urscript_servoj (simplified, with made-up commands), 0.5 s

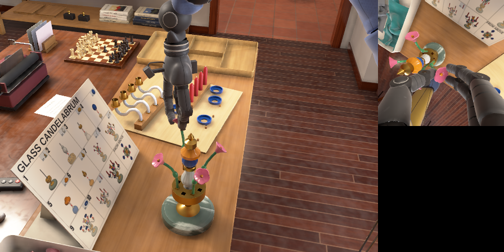R joints -8 134 0 118 -50 38 -125, 589 -514 273, 2 16 -99, -16 -97 -16, 20, tips 0 -22 176, 15 20 178, -15 21 178. Torso joints 579. Base. Camera 961 223 861, -38 -71 -59, -89 46 3
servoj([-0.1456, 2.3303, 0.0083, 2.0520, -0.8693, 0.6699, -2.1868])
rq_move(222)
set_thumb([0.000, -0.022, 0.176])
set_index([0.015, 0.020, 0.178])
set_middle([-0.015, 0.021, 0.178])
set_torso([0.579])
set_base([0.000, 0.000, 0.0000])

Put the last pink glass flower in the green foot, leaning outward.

servoj([-0.1532, 2.3246, 0.0205, 2.0612, -0.8577, 0.6636, -2.1732])
rq_move(246)
set_thumb([0.000, -0.011, 0.172])
set_index([0.015, 0.010, 0.175])
set_middle([-0.015, 0.013, 0.175])
set_base([0.000, 0.000, 0.0004])
